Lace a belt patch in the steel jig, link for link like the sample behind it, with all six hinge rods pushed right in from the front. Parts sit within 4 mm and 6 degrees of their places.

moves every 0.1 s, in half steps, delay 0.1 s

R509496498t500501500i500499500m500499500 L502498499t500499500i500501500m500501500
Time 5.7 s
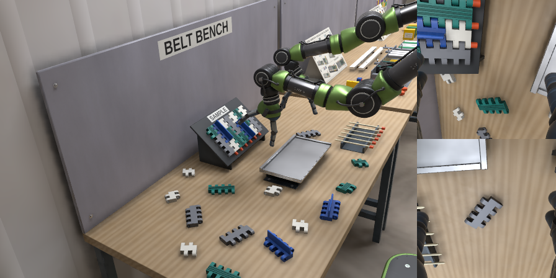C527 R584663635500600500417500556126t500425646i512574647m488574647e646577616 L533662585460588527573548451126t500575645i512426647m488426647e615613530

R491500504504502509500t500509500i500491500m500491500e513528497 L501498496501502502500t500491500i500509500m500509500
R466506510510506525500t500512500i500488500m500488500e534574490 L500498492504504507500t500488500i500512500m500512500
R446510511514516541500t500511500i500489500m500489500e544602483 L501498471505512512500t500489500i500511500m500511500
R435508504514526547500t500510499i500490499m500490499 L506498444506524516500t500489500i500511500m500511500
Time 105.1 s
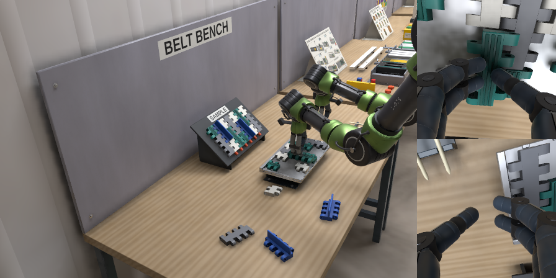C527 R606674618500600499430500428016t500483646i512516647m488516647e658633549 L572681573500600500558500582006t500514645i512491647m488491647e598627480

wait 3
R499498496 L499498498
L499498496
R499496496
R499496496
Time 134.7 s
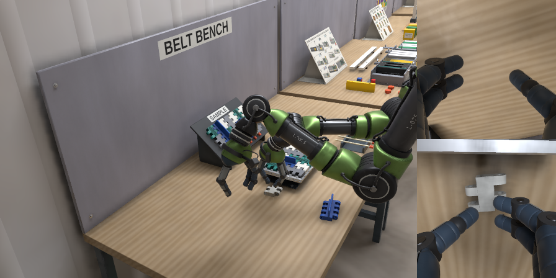C527 R541690539500600500587500451016t500483646i512516647m488516647e643631530 L508654480500600501413500451050t500534646i512467647m488467647e593634452

hold
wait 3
R505500503 L504498501
hold
hold
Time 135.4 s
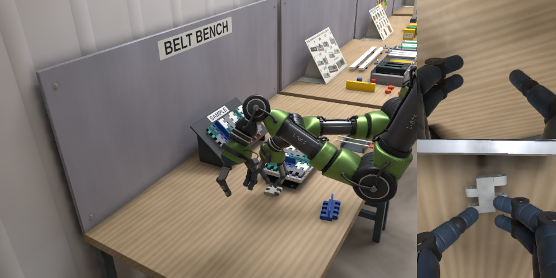C527 R541691540500600500587500451016t500483646i512516647m488516647e643631530 L508654480500600501413500451050t500534646i512467647m488467647e593634452

L504498501
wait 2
R502504501498502499500
R502508501
R504516499
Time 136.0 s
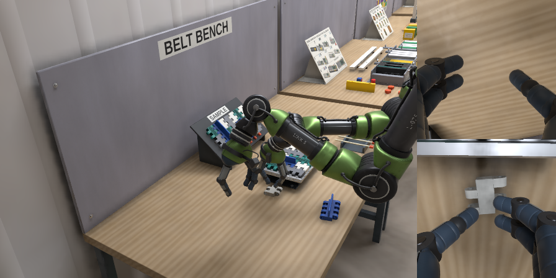C527 R541691540500600500587500451016t500483646i512516647m488516647e644631530 L508654480500600501413500451050t500534646i512467647m488467647e593635452

R504522499500502500500
R504524499
R502524501t500505500i500496500m500496500
R502518501t500506500i500495500m500495500
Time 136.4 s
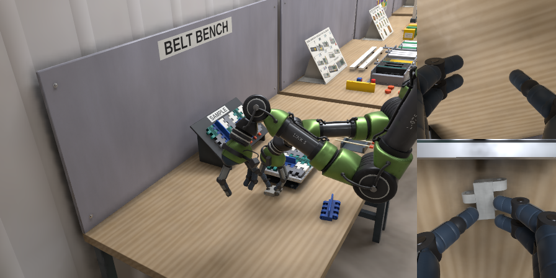C527 R542694540500600500586500450016t500483646i512516647m488516647e643631530 L508654480500600501413500451050t500534646i512467647m488467647e593635452

R502512501t500506500i500495500m500495500
Rt500506500i500495500m500495500
Rt500506500i500499500m500499500
Rt500503499i500497499m500497499
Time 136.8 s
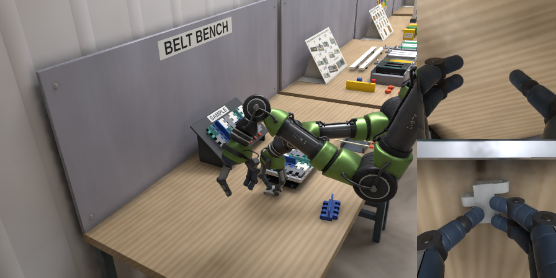C527 R541697540500600500586500450006t500489646i512512647m488512647e643631530 L508654480500600501413500451050t500534646i512467647m488467647e593634452

Rt500509496i500493497m500493497
Rt500514492i500488494m500488494
Rt500516491i500486494m500486494
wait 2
R502494501
R502482501
R502456501
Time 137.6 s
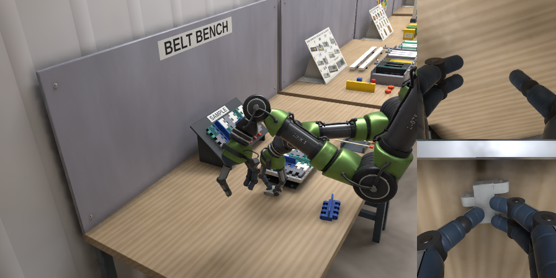C527 R542697540500600500586500450006t500489646i512512647m488512647e643631530 L508654480500600501413500451050t500534646i512467647m488467647e593635452

R504428501
R508408502500502500500
R513398507500508500500
R528400526501524498500
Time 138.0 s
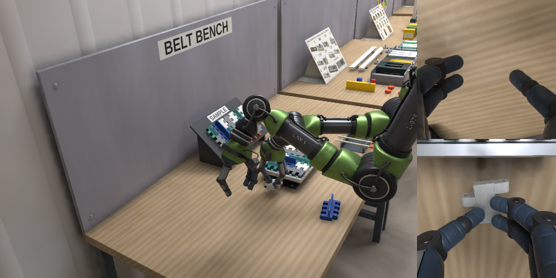C527 R542690540500600500586500450006t500489645i512512647m488512647e644631530 L508654480500600501413500451050t500534646i512467647m488467647e593635452

R549410548501544498500
R576434574501566498500
R595460593500584500500
R608480607500596500500
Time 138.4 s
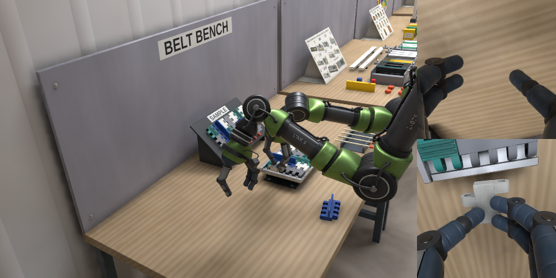C527 R548673546500600500575500433006t500489645i512512647m488512647e646632531 L508654480500600501413500451050t500534646i512467647m488467647e593635452

R613494612500600500500
R613498612501602498500
R613500612501602498500
R615500613501602498500
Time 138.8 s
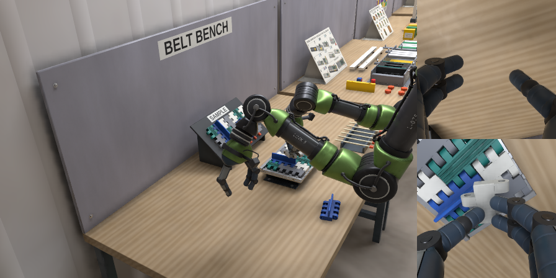C527 R565670564499600499530499405006t500489645i512512647m488512647e654634534 L508654480500600501413500451050t500534646i512467647m488467647e593635452

R615500613501602498500
R610504609501600498500
R604510602501592498500
R583530580501574498500
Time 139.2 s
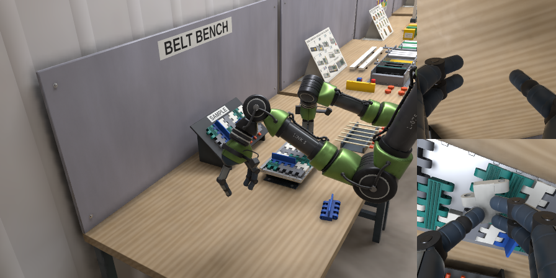C527 R583670582499600499474498403006t500489645i512512647m488512647e658635538 L508654480500600501413500451050t500534646i512467647m488467647e593635452

R560546557502552499500
R535550532502530499500
R519540515
R507524504501506498500
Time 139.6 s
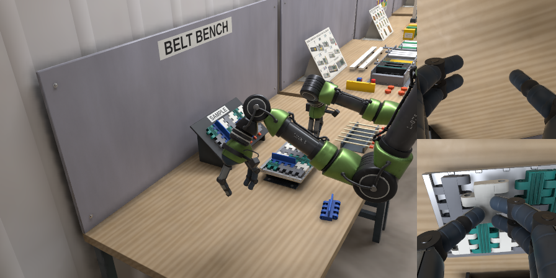C527 R593676593499600499443499418006t500489645i512512647m488512647e660636540 L508654480500600501413500451050t500534646i512467647m488467647e593635452

hold
hold
hold
hold
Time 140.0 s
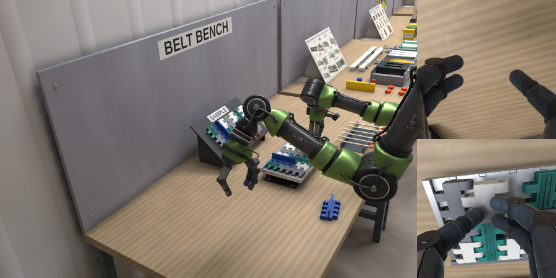C527 R594680593500600499441499419006t500489645i512512647m488512647e660636540 L508654480500600501413500451050t500534646i512467647m488467647e593635452

R502502501
R501506502500498500500
R503510503
R502514501
R502516499
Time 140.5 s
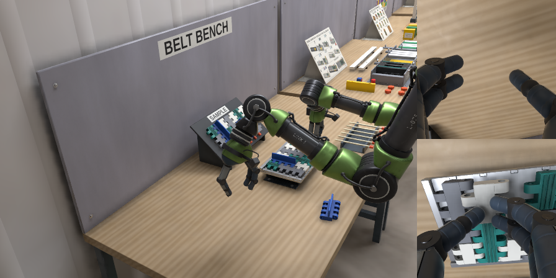C527 R594681594500600499441499419006t500489645i512512647m488512647e660636540 L508654480500600501413500451050t500534646i512467647m488467647e593635452

R502518499
R502518501
R502516501
R502512501
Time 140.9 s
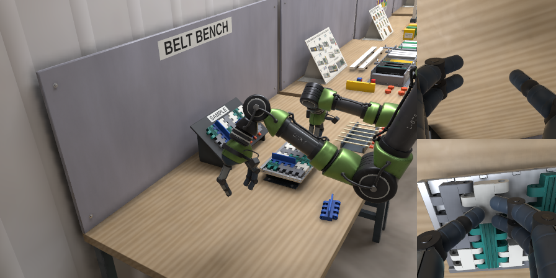C527 R594683594500600499442499419006t500489645i512512647m488512647e661636540 L508654480500600501413500451050t500534646i512467647m488467647e593635452

R502510499
Rt500511495i500489496m500489496
Rt500503498i500496498m500496498
Rt500497500i500500499m500500499
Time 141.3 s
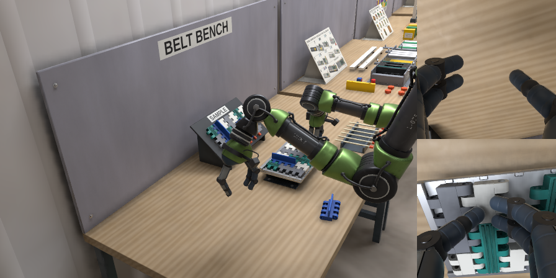C527 R594685594500600499442499419006t500489645i512512647m488512647e661636540 L508654480500600501413500451050t500534646i512467647m488467647e593635452

Rt500497500i500501499m500501499
Rt500497500i500502500m500502500
hold
Rt500497501
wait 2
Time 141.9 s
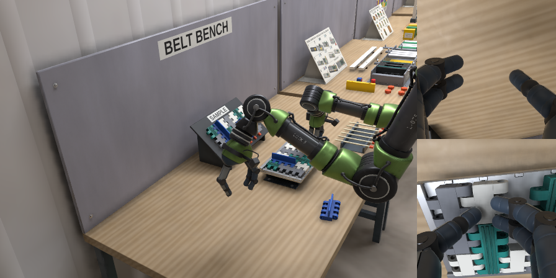C527 R594686594500600499442499419011t500486645i512513646m488513646e661636540 L508654480500600501413500451050t500534646i512467647m488467647e593635452

R502492501
R501484498500498500500
R500474485500492500500t500500501
R498470468500482500500t500498500i500503500m500503500
R494476434500462500500
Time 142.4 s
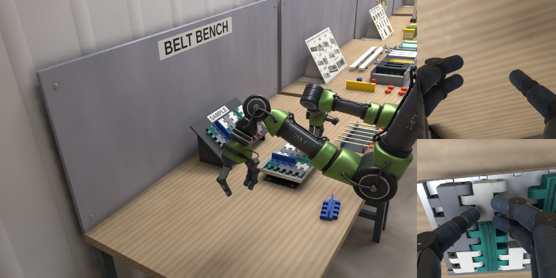C527 R594684594500600499442499419012t500484646i512513646m488513646e661636540 L508654480500600501413500451050t500534646i512467647m488467647e593635452

R490486402500442500500
R487494375500426500500
R487498360500416500500
R487500352499412502500
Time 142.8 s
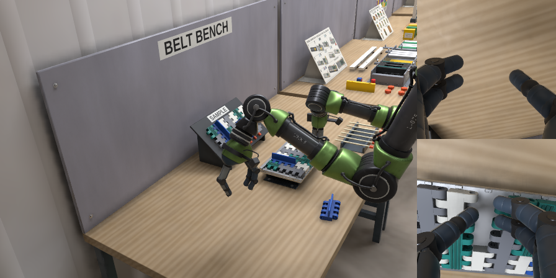C527 R593681583500600500461500408016t500483646i512516646m488516646e667637534 L508654480500600501413500451050t500534646i512467647m488467647e593635452

R486500349499408502500
R484500347499408502500
R484500347499408502500
R484500347498408499500
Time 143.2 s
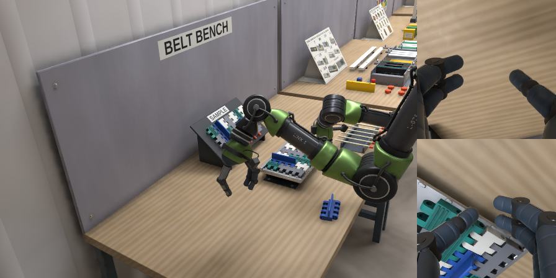C527 R590681559500600500510500400017t500483646i512516646m488516646e678638530 L508654480500600501413500451050t500534646i512467647m488467647e593634452

R484500347498408499500
R484502347498408501500
R486506349498410501500
R488522363498416501500
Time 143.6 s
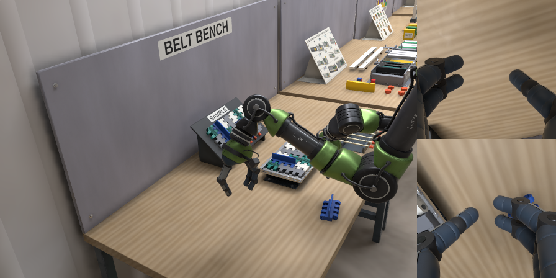C527 R587681531500600501563501422017t500483646i512516646m488516646e682638530 L508654480500600501413500451050t500534646i512467647m488467647e593634452

R490536382498428501500
R491540415498448501500
R495534447498468501500
R498520475
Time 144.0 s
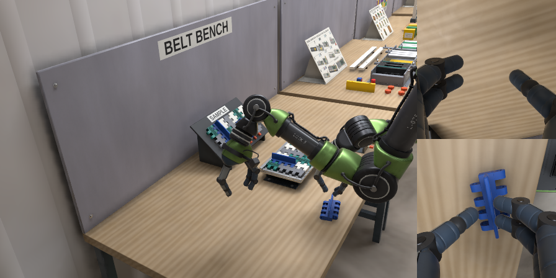C527 R585685511500600501589501455017t500483646i512516646m488516646e682638531 L508654480500600501413500451050t500534646i512467647m488467647e593634452

R501510490
R503504497498498499500
hold
hold
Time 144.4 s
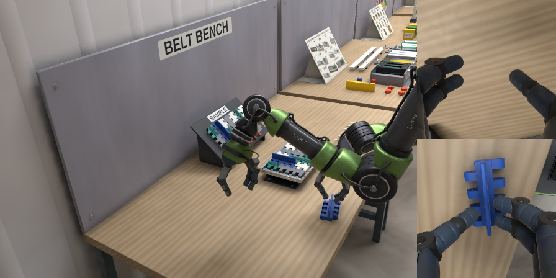C527 R585688508499600500592501461017t500483646i512516646m488516646e682638531 L508654480500600501413500451050t500534646i512467647m488467647e593634452

hold
R502502501
R502508501
R501516502
R501524502
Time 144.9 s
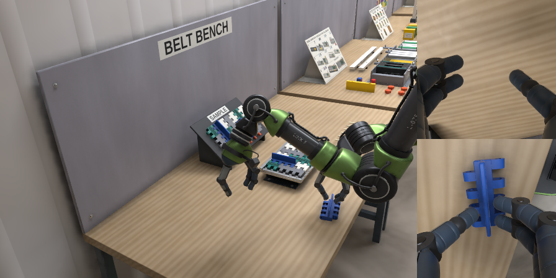C527 R585689508500600500592500461017t500483646i512516646m488516646e682638531 L508654480500600501413500451050t500534646i512467647m488467647e593634452

R502526501
R502524501t500505500i500496500m500496500
R502518499t500506500i500495500m500495500
R502512501t500506500
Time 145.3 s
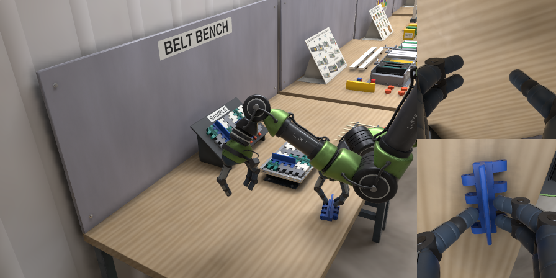C527 R585692508500600500592500461016t500483646i512516646m488516646e682638531 L508654480500600501413500451050t500534646i512467647m488467647e593634452

Rt500506500i500495500m500495500
Rt500506500i500495500m500495500
Rt500501499i500495500m500495500
Rt500504498i500497499m500497499
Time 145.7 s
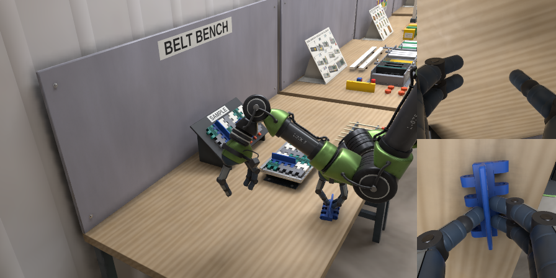C527 R585694508500600500592500461003t500490647i512510647m488510647e682638531 L508654480500600501413500451050t500534646i512467647m488467647e593634452

Rt500510495i500493497m500493497
Rt500517492i500490495m500490495
Rt500517491i500489494m500489494
R502498499t500517492i500488495m500488495
R502492501500502500500i500488495m500488495
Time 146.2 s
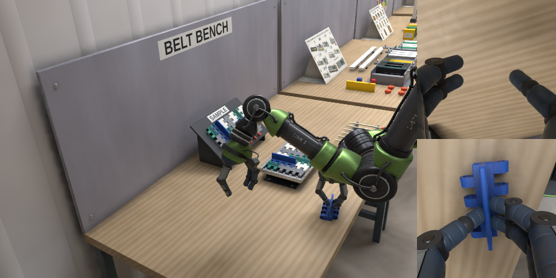C527 R585694509500600500592500461001t500491645i512509646m488509646e682638531 L508654480500600501413500451050t500534646i512467647m488467647e593634452

R503480505500504500500
R503456521500514500500t500515493
R503432542500528500500
R501412577500550500500
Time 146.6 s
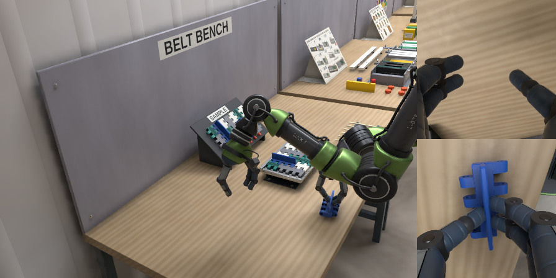C527 R585690510500600500590500457001t500492645i512510647m488510647e683638531 L508654480500600501413500451050t500534646i512467647m488467647e593634452

R501404608500570500500
R500412632500586500500
R501426645500594500500
R502450649502598499500
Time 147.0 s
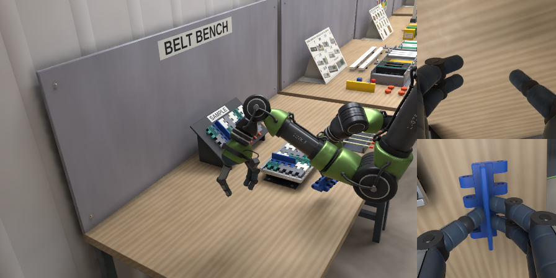C527 R585676527500600499568500427000t500492645i512510647m488510647e681638530 L508654480500600501413500451050t500534646i512467647m488467647e593634452

R504472652502598499500
R502486651502600499500
R503494654502600499500
R501496653502600499500
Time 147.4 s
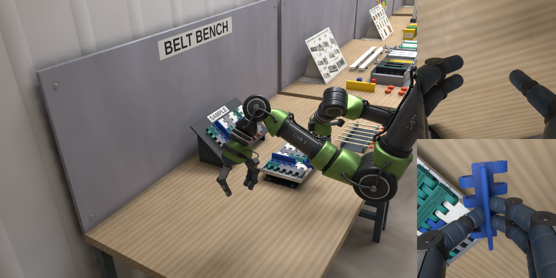C527 R584672552500600499520499402000t500492645i512510647m488510647e673638530 L508654480500600501413500451050t500534646i512467647m488467647e593634452

R501498653502598499500
R501498647502594501500
R502500635502588501500
R503512606502568501500
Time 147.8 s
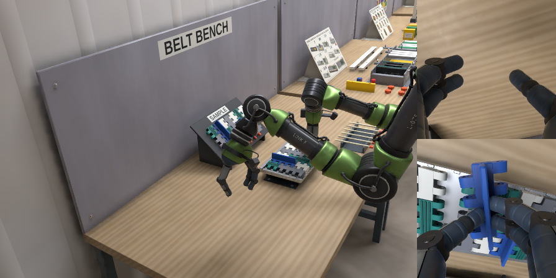C527 R584672576499600499466499406000t500492645i512510647m488510647e661636535 L508654480500600501413500451050t500534646i512467647m488467647e593635452

R504524573502548499500
R504530540502526499500
R504528518
R502518507i500487494m500487494
